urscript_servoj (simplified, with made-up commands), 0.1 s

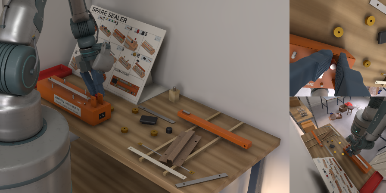R joints -35 44 111 -30 36 -131, 460 217 84, 7 -31 -95, 20 -93 31, 12. Torso joints 255. Base. Camera -418 -1043 895, 58 67 -47, 77 -64 4
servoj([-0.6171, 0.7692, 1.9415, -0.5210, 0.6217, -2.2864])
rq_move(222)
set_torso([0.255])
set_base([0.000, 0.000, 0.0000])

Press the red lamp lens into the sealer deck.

servoj([-0.6171, 0.7723, 1.9406, -0.5224, 0.6202, -2.2847])
rq_move(247)
